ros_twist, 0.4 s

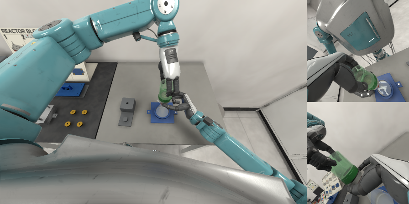R 374 2 152, 0 100 0, 100 0 0, 32, tips 16 14 124, 16 77 125, 6 45 63. L 372 11 236, 0 0 -100, 88 48 0, 47, tips 16 -17 124, 21 -78 125, 3 -79 125. Base. Head 11 59. Camera 121 12 539, 50 9 -86, 18 -98 0

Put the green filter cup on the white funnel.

right_twist: {linear: {x: 0.000, y: 0.000, z: 0.000}, angular: {x: 0.00, y: 0.00, z: 0.00}}
right_gripper: {position: 0.017}
right_thumb: {thumb_x: 0.000, thumb_y: 0.000, thumb_z: 0.000}
right_index: {index_x: 0.000, index_y: 0.000, index_z: 0.000}
right_middle: {middle_x: 0.000, middle_y: 0.000, middle_z: 0.000}
left_twist: {linear: {x: 0.003, y: -0.001, z: 0.000}, angular: {x: 0.01, y: -0.01, z: -2.10}}
left_gripper: {position: 0.033}
left_thumb: {thumb_x: 0.000, thumb_y: 0.000, thumb_z: 0.000}
left_index: {index_x: 0.000, index_y: 0.000, index_z: 0.000}
left_middle: {middle_x: 0.000, middle_y: 0.000, middle_z: 0.000}
cmd_vel: {linear: {x: 0.000, y: 0.000}, angular: {z: 0.000}}
head: {pan: 0.00, tilt: 0.00}
